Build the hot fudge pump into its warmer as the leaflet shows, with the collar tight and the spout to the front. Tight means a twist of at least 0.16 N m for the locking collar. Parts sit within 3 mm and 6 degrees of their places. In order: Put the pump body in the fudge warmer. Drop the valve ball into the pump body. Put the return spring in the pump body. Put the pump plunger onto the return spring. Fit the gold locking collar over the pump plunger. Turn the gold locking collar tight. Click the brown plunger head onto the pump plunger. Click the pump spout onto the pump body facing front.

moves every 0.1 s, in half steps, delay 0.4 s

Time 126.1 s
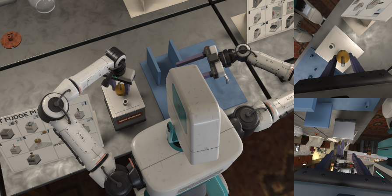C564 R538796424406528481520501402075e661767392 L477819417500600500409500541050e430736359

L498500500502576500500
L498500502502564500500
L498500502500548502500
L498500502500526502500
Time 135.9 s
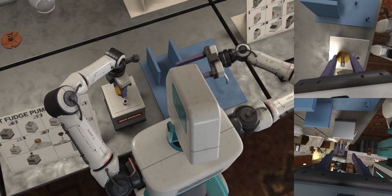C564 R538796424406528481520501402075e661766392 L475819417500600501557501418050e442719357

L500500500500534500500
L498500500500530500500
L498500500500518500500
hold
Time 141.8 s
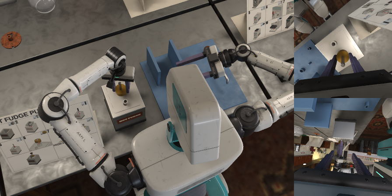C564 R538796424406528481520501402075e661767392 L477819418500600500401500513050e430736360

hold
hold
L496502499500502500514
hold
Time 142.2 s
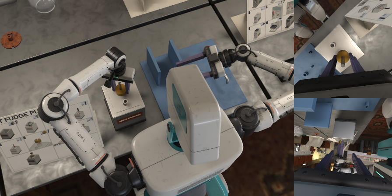C564 R538796424406528481520501402075e661767392 L477819417500600500403500523049e430737360

hold
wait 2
L502500500500502500500
hold
hold
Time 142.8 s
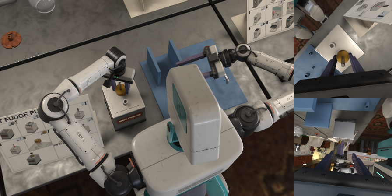C564 R538796424406528481520501402075e661767392 L477819417500600500403500526049e430737360

hold
R507504509501498494509 L498486498
R513508520504496489500 L496472497
R521512532507496483500 L498460498e504476489
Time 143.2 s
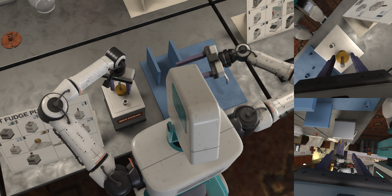C564 R538796424406528481520501402075e661767392 L476819417500600500404500527063e430737360

R527516541508494477500 L500452498
R529516542508494475500 L500446498
R527518541510496475500 L498444498
R527516541510496475500 L498446500
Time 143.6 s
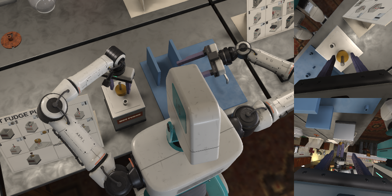C564 R539797426408533480522501402075e660766393 L476816417500600500404500527063e430736359

R527516541508494475500 L502448502
R527516543508494475500 L500454500
R529516544508494475500 L495456495
R529516544510494475500e477486528 L490458488
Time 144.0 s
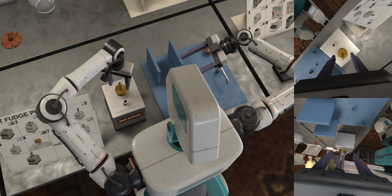C564 R545800435416550479526504404084e657766398 L476804417500600500404500527063e431730356

R529516546510494475500 L489464482
R531516544508494475500 L482474475
R531516544508496475500 L475482469
R533514544510496475500 L472486463
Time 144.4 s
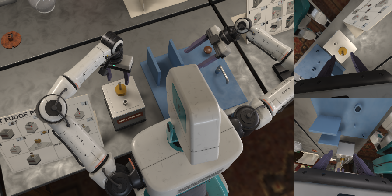C564 R553804446430568479532505406084e651764407 L475792416500600500404500527063e432725353

R535514543510494475500 L470490460
R533514542510494475500 L466490460
R531516544508494475500e471484525 L465490457
R529516546508494475500 L467490456
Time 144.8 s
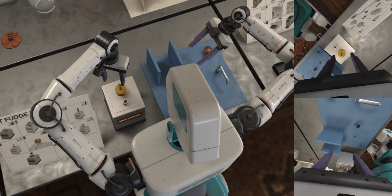C564 R558807455442580481537505407084e647763412 L472787411500600500404500527063e428724349

R529514546510494475500 L469490458
R531516544510496477500 L469490458e482502454
R531516546510496477500 L469490458
R530522548510494477500 L469488458
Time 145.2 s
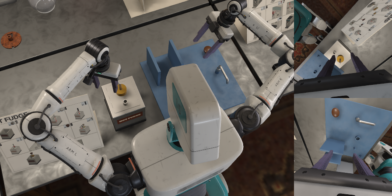C564 R566811465459590485542504409084e641760418 L464785401500600500404500527063e422725339

R530532550508496479500 L466488460
R530544550507496481500e470498519 L467488458
R528552548507496483500 L469488458
R527554543507498485500 L469490458
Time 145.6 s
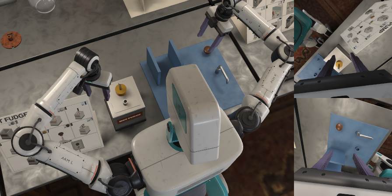C564 R573814475476597491547503412084e634758423 L458782392500600500404500527063e417726328

R524556539506498487500 L466490460
R519560530506496489500 L466490460
R515566521505498493500 L466492460
R508570514503500496500 L466492460
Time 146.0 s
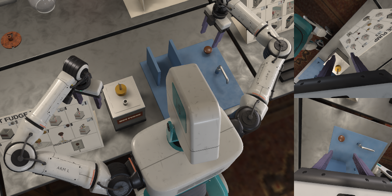C564 R580825488492600496550500414084e625759428 L450779381500600500404500527063e412730316

R503570509 L468492462
R499554504 L475492469
R500536502 L483494479
R502518500 L492498488
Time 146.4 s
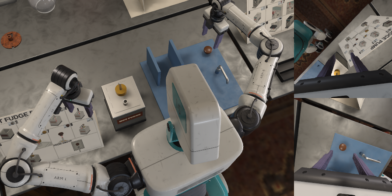C564 R583837493499600499552499414084e622763430 L443778373500600500404500527063e410734309

hold
hold
hold
R500504500
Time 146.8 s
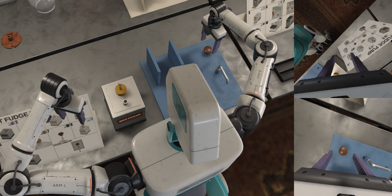C564 R584849494500600499552499414084e620768431 L438776366500600500404500527063e408738302

R502512500
R502520498
R502522498
R502524498
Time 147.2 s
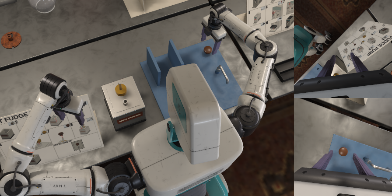C564 R584850494499600499552500414084e621768431 L437776366500600500404500527063e408738302

R502524500
R502524500
R500524500
R500518500
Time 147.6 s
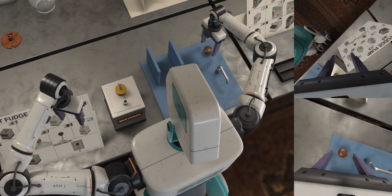C564 R584854494499600499552499414084e620770431 L437776366500600500404500527063e408738302

R500510500
R498506500
hold
R500500500
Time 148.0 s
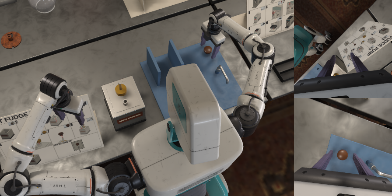C564 R585860494499600499552499414084e620772431 L437776366500600500404500527063e408738302

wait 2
R500500502
R499500504
R499500504
hold
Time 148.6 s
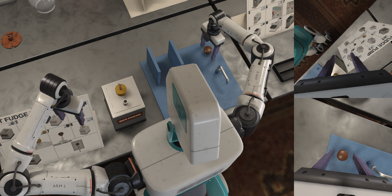C564 R585861494499600499552499414084e619773431 L437776366500600500404500527063e408738302

hold
hold
R500500500500500500460
R500500500500500500460
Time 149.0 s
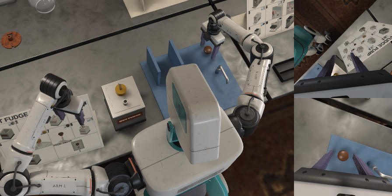C564 R585861495499600499552499414084e619773431 L437776366500600500404500527063e408738302

R500500500500500500460
R500500500500500500460
R500500500500500500460
R500500500500500500460
R500500500500500500460
R500500500500500500460
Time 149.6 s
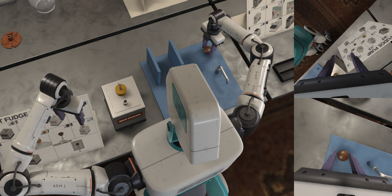C564 R585861495499600499552499414044e618773431 L437776366500600500404500527063e408738302

hold
hold
hold
hold
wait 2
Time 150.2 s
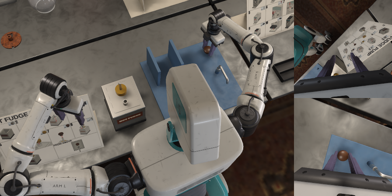C564 R585861495499600499552499414043e618773431 L437776366500600500404500527063e408738302

R500478498
R498452498
R498426500
R498410500e511458498
R498406498
R495410495500498500500
R482418485500492500500
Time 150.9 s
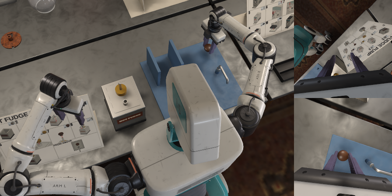C564 R584851495499600499552500414043e621769431 L437776366500600500404500527063e408738302

R468424472498486500500
R452434461498482500500
R436440457498480500500
R435442454498480500500
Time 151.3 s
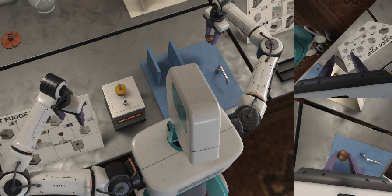C564 R583833494499600500553500415043e623762430 L437776366500600500404500527063e408738302

R439440455500480500500e484468501
R440442457500478500500 Le505498497
R440442459498478500500 L500498500
R436446459498480502500
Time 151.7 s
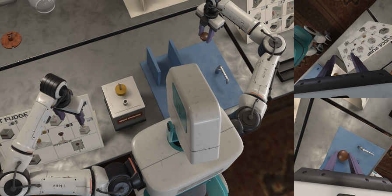C564 R572818485500600499564500424043e622756429 L437776366500600500404500527063e408738302

R435452456498480500500
R431464452500480500500
R426476447500480500500
R426486447498480500500
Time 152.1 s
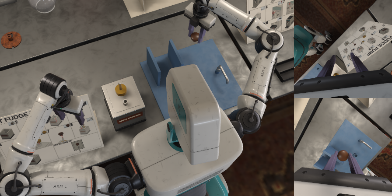C564 R557804474500600499577500437043e616748430 L437776366500600500404500527063e409737302

R426488449500480502500
R424490446500482502500
R422488444500482500500e444482505
R422488448500482500500
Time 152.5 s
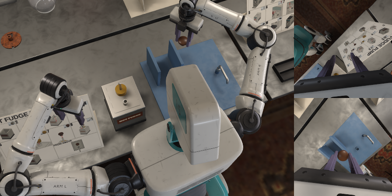C564 R541797462501600499586499450043e607745432 L437776366500600500404500527063e409738302

R421490450498482502500
R419492450498480502500
R420492446500480500500
R421490442500482500500e431484488
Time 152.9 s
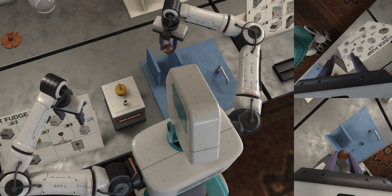C564 R526795451501600500592499461043e598742433 L437776366500600500404500527063e409737302

R420490444500482502500
R422492448500480502500
R423494450500480502500
R424494448500482502500
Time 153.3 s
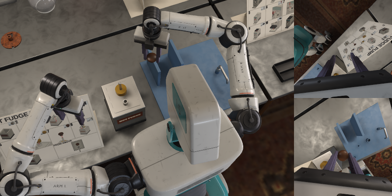C564 R508793439501600499597498475043e583740432 L437776366500600500404500527063e409737302

R424494446502482502500
R429502453502484500500
R439512463500486500500
R465526478500492502500
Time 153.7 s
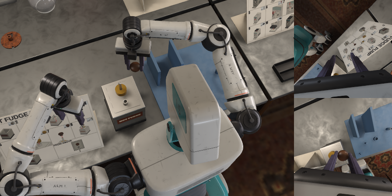C564 R491791427501600499599499490043e566738428 L437776366500600500404500527063e409737302

R490534490
R500524498
hold
hold
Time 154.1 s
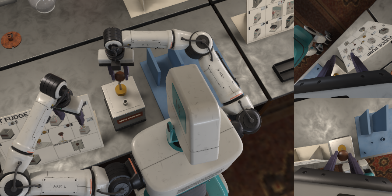C564 R477793417502600499600498501043e551738420 L437776366500600500404500527063e409737302

hold
R502500500
R502502500
R502506502
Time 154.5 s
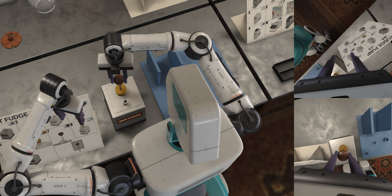C564 R476797416500600499600500501043e550740421 L437776366500600500404500527063e409737302

R500508502
R500510500
R500510500
R500510502
R500510500
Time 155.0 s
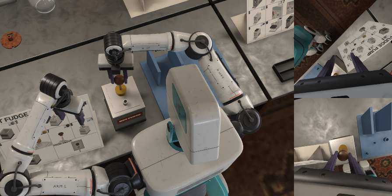C564 R477798417500600499600500501043e551741421 L437776366500600500404500527063e409737302

R500510500
R500510500
hold
hold
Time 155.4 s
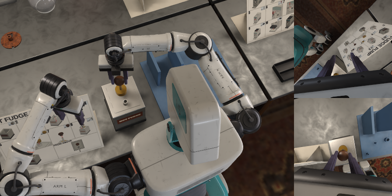C564 R477800417500600499600500501043e551742422 L437776366500600500404500527063e409737302

R500506500
hold
R500508498
R500510498
R500512498
R500514498
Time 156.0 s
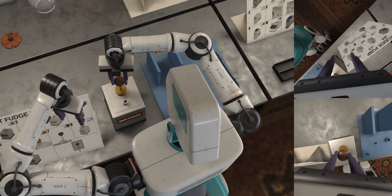C564 R477801417500600499600500501043e551742422 L437776366500600500404500527063e409737302

R500514498
R500516498
hold
R500516500
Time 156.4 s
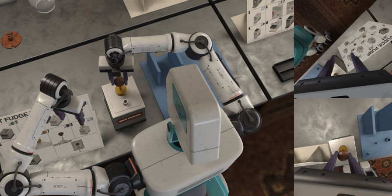C564 R477801416500600500600500501043e551742422 L437776366500600500404500527063e409737302

hold
hold
R502512498
R502514498
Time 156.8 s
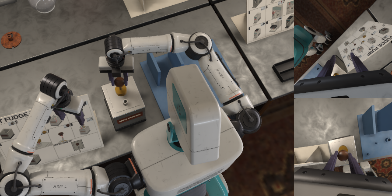C564 R477802416500600500600500501043e551743422 L437776366500600500404500527063e409737302

R502518498
R500520498
hold
hold
R500516498
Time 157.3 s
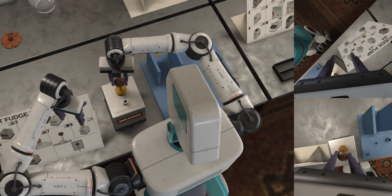C564 R477802416500600500600500501043e551743422 L437776365500600500404500527063e409737302

R500514498
R500510498
R500504498
R500500498
R500496498
R500494498
R500494500
hold
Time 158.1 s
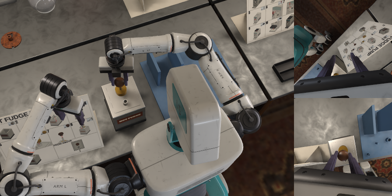C564 R477802416500600500600500501043e551743422 L437776366500600500404500527063e409737302

hold
hold
R500502500500500500521
R500504500
